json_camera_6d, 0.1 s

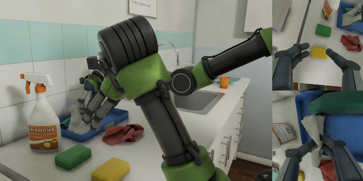R -211 83 892, -31 95 -1, 46 16 87, 0, tips 0 -8 146, 12 4 148, -12 4 147. L -85 62 516, -46 71 54, 43 -35 83, 40, tips 0 29 146, 12 -28 146, -12 -28 147. Base. Camera 381, 1 -97 -24
{"right": {"position": [-0.211, 0.083, 0.892], "rotation": [-0.831, -0.267, 0.488, 0.461, 0.162, 0.873], "gripper": 0.000, "thumb": [0.000, -0.008, 0.146], "index": [0.012, 0.004, 0.148], "middle": [-0.012, 0.004, 0.147]}, "left": {"position": [-0.085, 0.062, 0.516], "rotation": [-0.780, -0.609, 0.142, 0.428, -0.355, 0.831], "gripper": 0.040, "thumb": [0.000, 0.029, 0.146], "index": [0.012, -0.028, 0.146], "middle": [-0.012, -0.028, 0.147]}, "base": [0.000, 0.000, 0.000]}

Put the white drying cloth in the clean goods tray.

{"right": {"position": [-0.201, 0.094, 0.911], "rotation": [-0.833, -0.264, 0.487, 0.447, 0.198, 0.872], "gripper": 0.000, "thumb": [0.000, 0.007, 0.138], "index": [0.012, -0.009, 0.142], "middle": [-0.012, -0.008, 0.142]}, "left": {"position": [-0.085, 0.062, 0.517], "rotation": [-0.780, -0.609, 0.142, 0.428, -0.354, 0.831], "gripper": 0.040, "thumb": [0.000, 0.029, 0.146], "index": [0.012, -0.028, 0.146], "middle": [-0.012, -0.028, 0.147]}, "base": [0.000, 0.000, 0.000]}
